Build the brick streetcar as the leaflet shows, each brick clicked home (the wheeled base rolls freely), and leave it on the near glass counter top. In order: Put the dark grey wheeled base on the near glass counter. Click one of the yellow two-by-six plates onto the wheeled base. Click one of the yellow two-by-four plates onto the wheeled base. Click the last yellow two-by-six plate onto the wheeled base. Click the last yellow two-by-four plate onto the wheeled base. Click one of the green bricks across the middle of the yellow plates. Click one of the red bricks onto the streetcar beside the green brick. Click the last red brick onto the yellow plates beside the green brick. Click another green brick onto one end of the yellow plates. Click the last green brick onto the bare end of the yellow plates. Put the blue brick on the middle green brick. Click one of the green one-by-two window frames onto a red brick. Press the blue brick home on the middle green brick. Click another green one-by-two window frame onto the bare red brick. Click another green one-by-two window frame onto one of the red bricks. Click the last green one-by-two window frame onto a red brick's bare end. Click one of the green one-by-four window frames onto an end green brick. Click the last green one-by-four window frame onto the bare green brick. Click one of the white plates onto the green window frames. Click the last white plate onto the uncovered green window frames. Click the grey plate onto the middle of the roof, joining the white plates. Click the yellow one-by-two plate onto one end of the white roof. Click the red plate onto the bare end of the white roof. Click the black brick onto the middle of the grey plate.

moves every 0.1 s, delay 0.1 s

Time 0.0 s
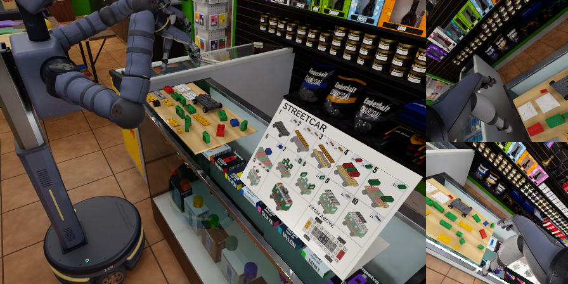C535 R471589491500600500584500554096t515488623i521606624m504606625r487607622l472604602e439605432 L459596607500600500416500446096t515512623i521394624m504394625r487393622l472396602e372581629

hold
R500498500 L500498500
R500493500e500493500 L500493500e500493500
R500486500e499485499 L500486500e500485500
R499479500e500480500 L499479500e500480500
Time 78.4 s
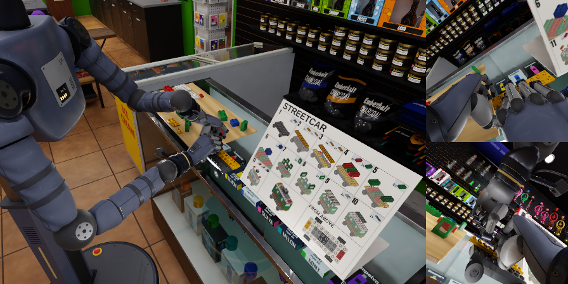C535 R505654458570550551541414529000t521544580i518546624m506543574r490540566l478539560e418642360 L501657467507599491417500444023t517480607i517427608m506457574r490459566l478461559e424636513

R480497487500502499500i500502501
R474499482500503500500
R470499478500504500500
R469499472500505500500
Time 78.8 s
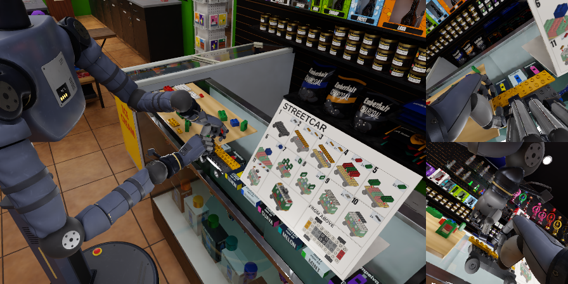C535 R497652453571550549541414529000t521544580i518547624m506543574r490540566l478539560e411644354 L501657467507599491417500444023t517480607i517427608m506457574r490459566l478461559e424636513

R470499468500506500500
R476499465500506500500
R482499464500505499500
R488500466500504499500
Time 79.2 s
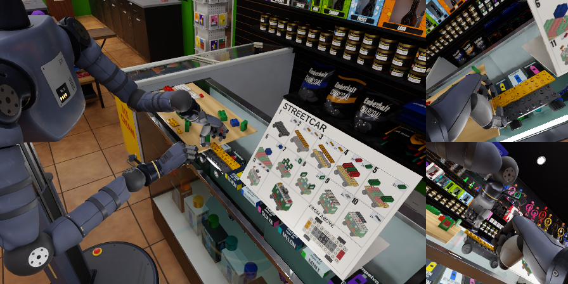C535 R485652440575551543544414525000t521544580i518547624m506543574r490540566l478539560e397643343 L501657467507599491417500444023t517480607i517427608m506457574r490459566l478461559e424636513

R493500470500503500500
R496500475500503500500
R497500480
R498500488500501500500
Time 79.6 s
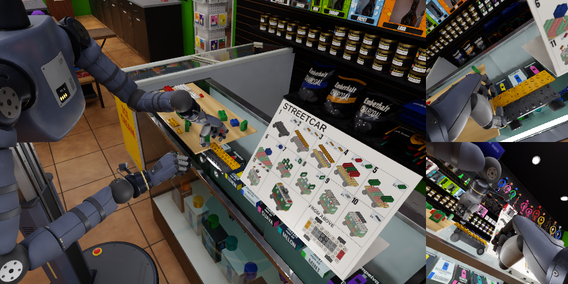C535 R481651426577550539544414523000t521544580i518547624m506543574r490540566l478539560e392638333 L501657467507599491417500444023t517480607i517427608m506457574r490459566l478461559e424636513

hold
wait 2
R500500500
L500500499t500496500i500503500
L503501492504501503500t500494500i500505500
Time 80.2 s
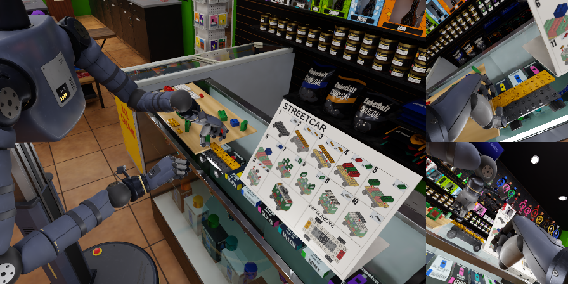C535 R480651423577550539545414523000t521544580i518547624m506543574r490540566l478539560e391637331 L501657467507599491417500444023t517480607i517427608m506457574r490459566l478461559e424636513

L506502486509501507500i500505500
L505501488508501506500i500505500
Li500505500
L500503500t501499500i501505500
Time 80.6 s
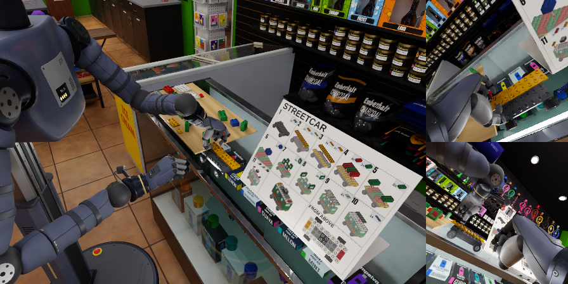C535 R480651423577550539545414523000t521544580i518547624m506543574r490540566l478539560e391637331 L502658463500600499416500445015t517474607i517432608m506457574r490459566l478461559e430634507

L499506502t501498500i501505500
L499507501t501497500i501505500
L500507500t500496500i500505500
L500507499t500496499i500505500
